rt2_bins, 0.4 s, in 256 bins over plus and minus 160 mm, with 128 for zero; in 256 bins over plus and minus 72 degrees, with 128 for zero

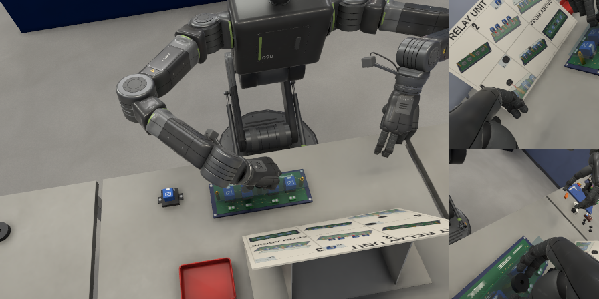R 515 -147 71, -1 -2 -100, -30 96 -1, 31, tips 15 23 124, 24 69 125, 6 69 125, -10 42 59, -22 41 53. L 472 184 123, 0 -1 -100, -91 42 0, 67, tips 15 -6 124, 24 -88 125, 6 -88 125, -10 -40 66, -21 -39 60. Base. Camera 940 -234 923, -54 1 -84, 14 99 -8

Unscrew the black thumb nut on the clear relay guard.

0 128 128 128 128 128 54 172 128 128 128 128 128 128 129 129 128 128 128 130 128 128 129 128 127 128 128 128 128 76 128 128 128 128 128 128 128 128 128 128 128 128 128 128 128 128 128 128
